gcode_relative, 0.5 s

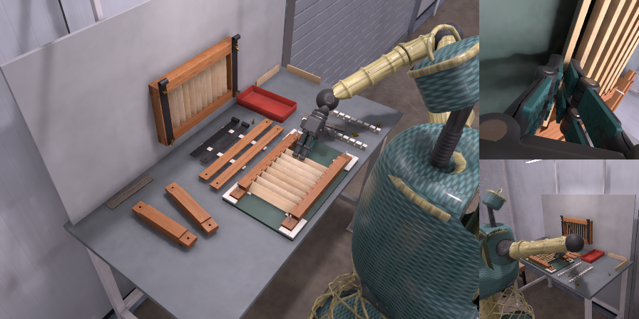R 531 -153 35, -4 71 -70, -5 70 71, 5. Base. Camera -73 884 1127, 48 -54 -69, -75 -66 0

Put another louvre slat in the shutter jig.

G91 G1 X-0.1 Y0.0 Z0.5 A0.3 B-0.1 C0.0 S20.3
